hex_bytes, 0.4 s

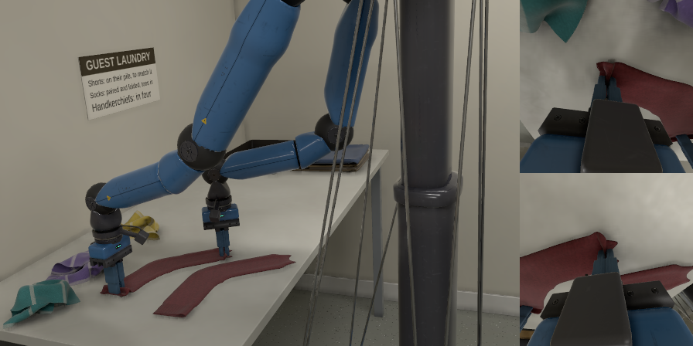R -143 586 1372, 0 100 0, 99 0 13, 4. L -391 586 1197, 0 100 0, 42 0 91, 7. Base. Camera 601, -2 27 96, 100 8 0

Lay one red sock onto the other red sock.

8037B77FF7FE7FE7FDFE07F5845801800800800EA8800800800
